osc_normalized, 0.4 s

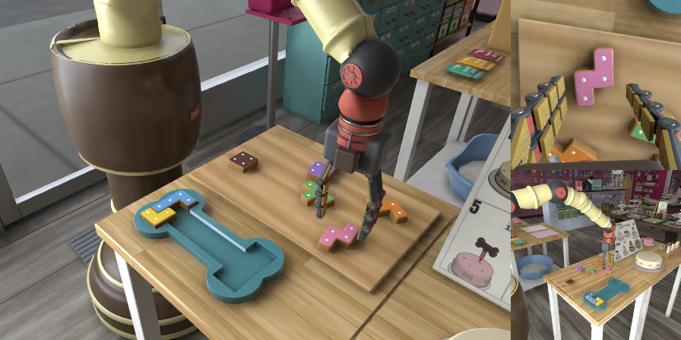R 680 -374 60, 0 0 -100, -97 23 0, 72. Camera 713 -966 569, -26 77 -58, 94 33 1

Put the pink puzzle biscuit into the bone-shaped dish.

[0.006, 0.000, -0.020, 0.000, 0.000, 0.000, -0.09]
